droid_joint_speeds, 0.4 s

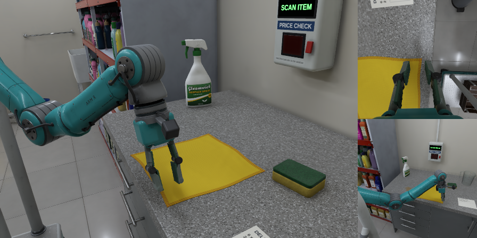R joints 55 53 69 -5 -109 30, 737 -660 974, 6 -23 -97, -100 -5 -5, 32. Camera 583 -1114 1298, 35 86 -38, 91 -40 -6

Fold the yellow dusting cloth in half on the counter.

[0.00, 0.03, -0.06, 0.00, 0.00, 0.03, 0.66]
